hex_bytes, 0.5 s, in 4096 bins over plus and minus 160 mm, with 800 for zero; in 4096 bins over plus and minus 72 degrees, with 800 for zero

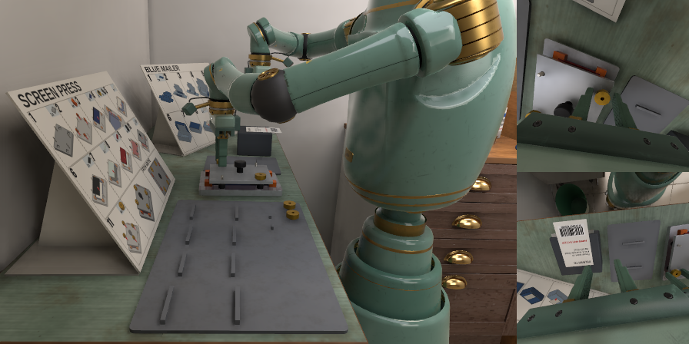R 8 172 1177, 0 100 0, 19 0 -98, 40. L -83 279 948, 0 100 0, -24 0 97, 36. Base. Camera 334, 2 31 95, 100 -5 0

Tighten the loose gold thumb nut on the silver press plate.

800800800800800800A2B7EF7F38057FB8031A8AD5800800800
